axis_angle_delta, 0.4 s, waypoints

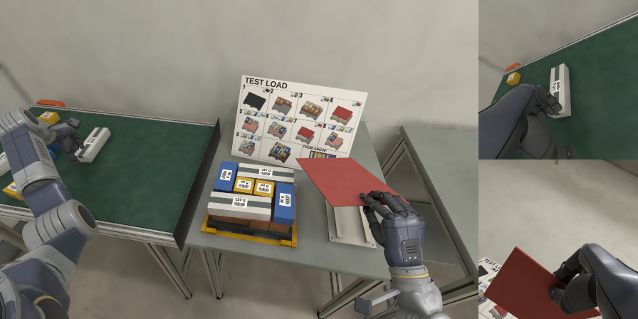R 422 -234 223, 95 23 -22, 21 7 97, 0, tips 16 37 123, 22 49 125, 4 49 124, -12 48 121, -27 49 110. L 578 619 105, 0 0 -100, -90 -43 0, 58, tips 15 -10 125, 21 -83 126, 4 -83 125, -12 -83 122, -27 -85 109. Base. Camera 112 12 643, 68 8 -73, 12 -99 0

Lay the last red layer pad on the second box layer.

right position: 0.6 2.1 0.7; rotation: -0.04 -0.04 1.00 11.8; thumb: -0.1 2.2 -0.9; index: -0.3 -2.1 -1.1; middle: 0.0 -0.6 -0.3; ring: 0.0 -0.5 -0.3; little: 0.0 0.0 0.0
left position: 0.0 0.0 0.0; gripper: 5.7; thumb: 0.0 0.0 0.0; index: 0.0 0.0 0.0; middle: 0.0 0.0 0.0; ring: 0.0 0.0 0.0; little: 0.0 0.0 0.0
base: 0.0 0.0 0.0
